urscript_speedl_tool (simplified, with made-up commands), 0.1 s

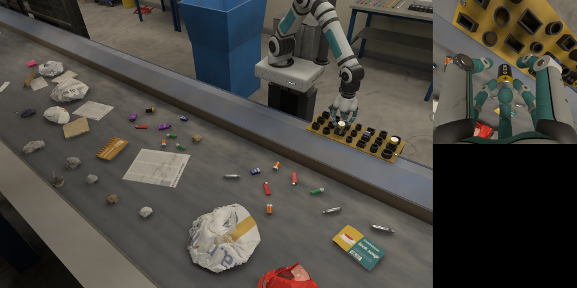R 500 936 1146, 0 100 0, 52 0 -85, 45, tips 0 -47 146, 44 -15 147, 15 18 151, 13 -17 93, -22 -7 151. Base. Camera 1189, -6 66 75, 100 8 0

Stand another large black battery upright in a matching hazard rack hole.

speedl(in_tool([0.232, 0.192, -0.030, -0.18, -0.09, -0.07]), a=5)
rq_move(206)
set_thumb([0.000, 0.000, 0.000])
set_index([0.000, 0.000, 0.000])
set_middle([0.000, 0.000, 0.000])
set_ring([0.000, 0.000, 0.000])
set_little([0.000, 0.000, 0.000])
set_base([0.000, 0.000, 0.00])
